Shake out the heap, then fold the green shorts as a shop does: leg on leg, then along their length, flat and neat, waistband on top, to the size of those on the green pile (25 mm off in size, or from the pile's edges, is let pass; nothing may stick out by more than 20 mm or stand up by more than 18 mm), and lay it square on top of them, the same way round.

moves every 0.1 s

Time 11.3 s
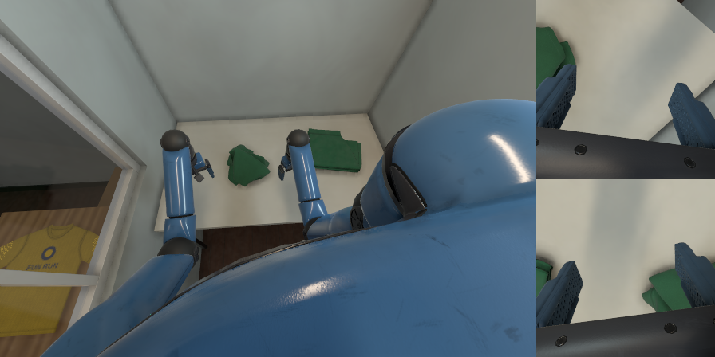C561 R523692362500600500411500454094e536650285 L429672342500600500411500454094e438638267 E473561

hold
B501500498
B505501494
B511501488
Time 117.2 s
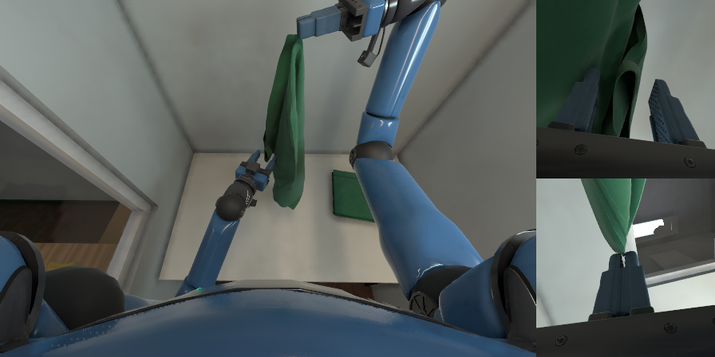C557 R511539357403518483517500401003e562598327 L496629356541518589409500542052e440653238 E500557

hold
hold
hold
hold
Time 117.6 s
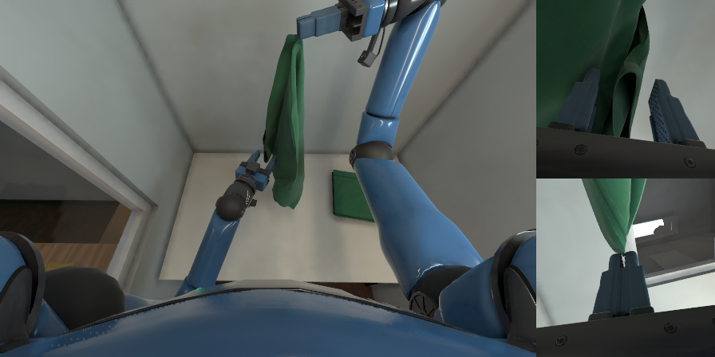C557 R511539357403518483517500401003e562598327 L496629356541518589409500542052e440653238 E500557

hold
hold
hold
hold
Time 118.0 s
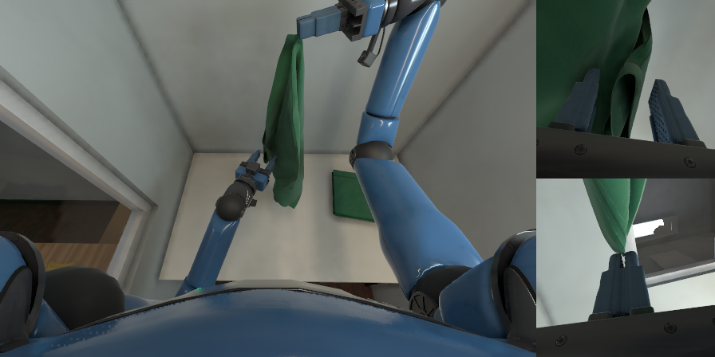C557 R511539357403518483517500401003e562598327 L496629356541518589409500542052e440653238 E500557

L499500500500500500488
L498500501500500500481
L499501502
L501502504500500500475
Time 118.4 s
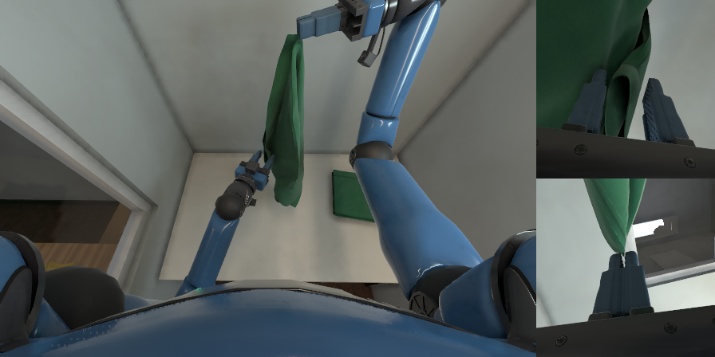C557 R511539357403518483517500401003e562598327 L496630357541518589409500542032e440653238 E500557

L502501505
L502501505
L501501503
hold
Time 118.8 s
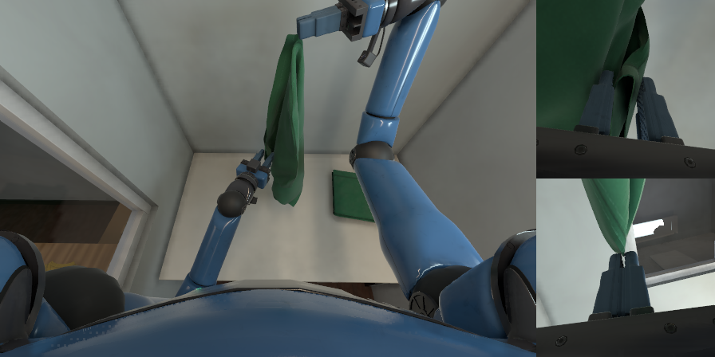C557 R511539357403518483517500401003e562598327 L497631358541518589409500542027e441653240 E500557

L500499499
L500499499500500500490
L500499499500500500490
L500500500500500500490
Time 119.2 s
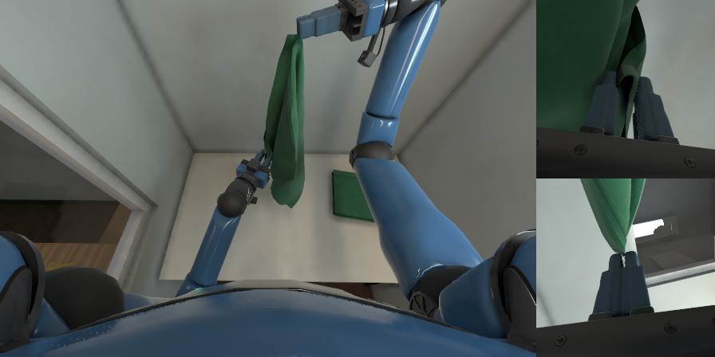C557 R511539357403518483517500401003e562598327 L497630358541518589409500542021e441653240 E500557

L500500500500500500490
L500500500500500500492
L500499499500500500492
L500499499500500500492
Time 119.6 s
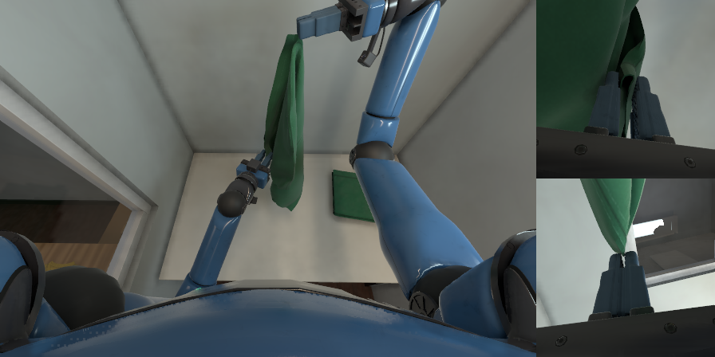C557 R511539357403518483517500401003e562598327 L497630358541518589409500542014e441653240 E500557

hold
L500500499500500500495
hold
hold
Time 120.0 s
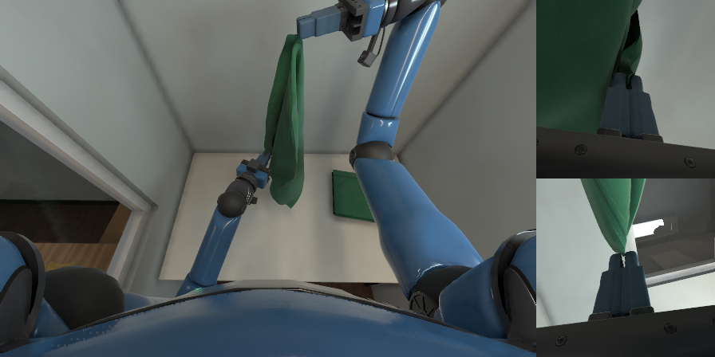C557 R511539357403518483517500401003e562598327 L497630358541518589409500542003e441653240 E500557

hold
hold
hold
hold
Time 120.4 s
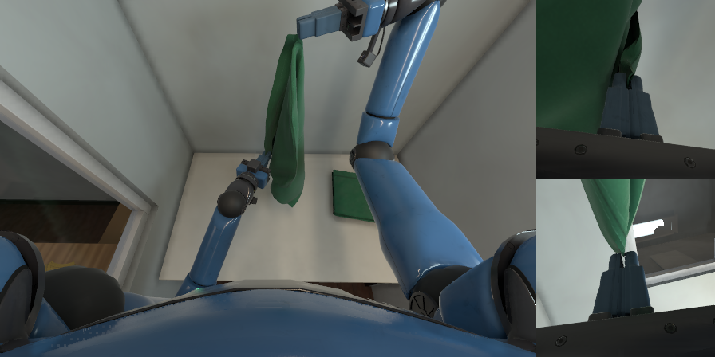C557 R511539357403518483517500401003e562598327 L497631358541518589409500542003e441653240 E500557

hold
hold
hold
hold
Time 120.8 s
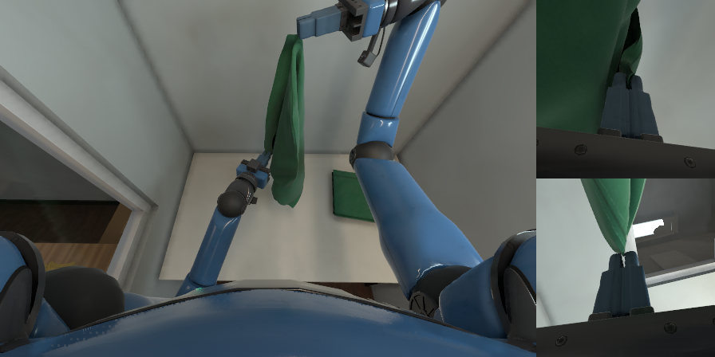C557 R511539357403518483517500401003e562598327 L497631358541518589409500542003e441653240 E500557

hold
hold
hold
hold
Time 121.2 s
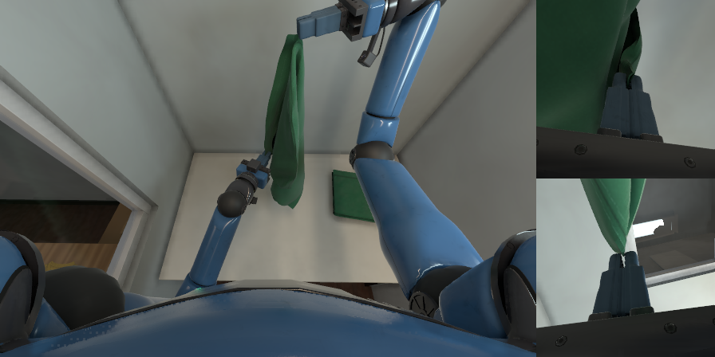C557 R511539357403518483517500401003e562598327 L497631358541518589409500542003e441653240 E500557

hold
hold
hold
hold
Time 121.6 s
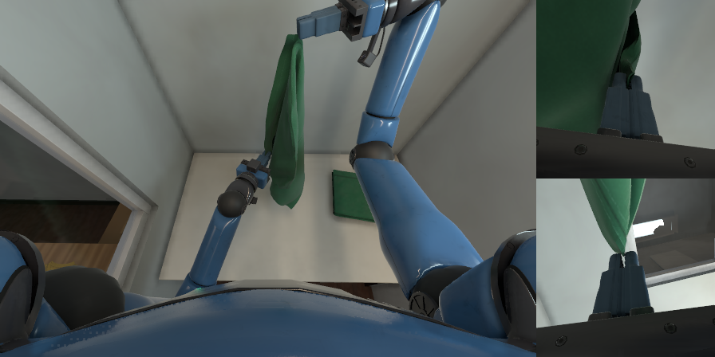C557 R511539357403518483517500401003e562598327 L497631358541518589409500542003e441653240 E500557

hold
hold
hold
hold
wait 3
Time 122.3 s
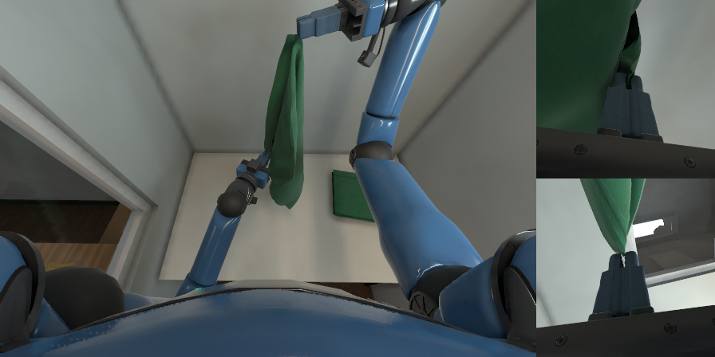C557 R511539357403518483517500401003e562598327 L497631358541518589409500542003e441653240 E500557

hold
hold
hold
hold
hold
